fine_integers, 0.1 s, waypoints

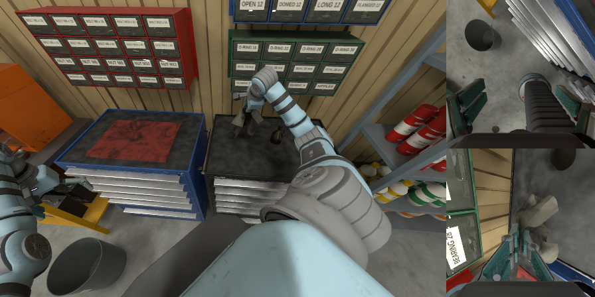R 450 -518 216, 47 -35 -81, -65 49 -59, 5. L 552 212 129, 0 0 -100, 0 -100 0, 120. Camera 80 -51 609, 50 -42 -76, -65 -76 0
44989,-51753,21562,-12281,24605,-7916,522,55180,21165,12886,-31410,6,5,12000

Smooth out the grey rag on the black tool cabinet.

44981,-51695,21530,-12263,24658,-7824,479,55140,21173,12832,-31413,5,2,12000
